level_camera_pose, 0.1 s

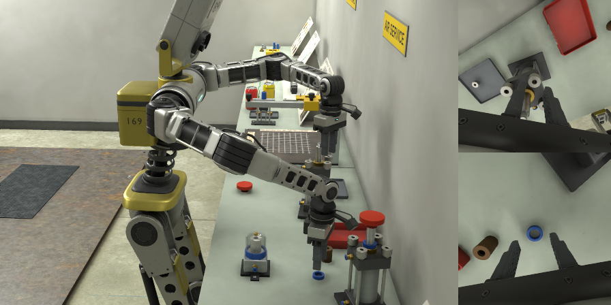R 241 812 1382, 0 100 0, -38 0 -92, 50. L 313 632 1752, 0 100 0, -72 0 -70, 29. Base. Camera 865, 0 34 94, 100 0 0
R560703595500600500462500408050 L578658688500600500428500430029 B500500500

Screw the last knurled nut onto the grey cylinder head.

L581654692500600500442500418029
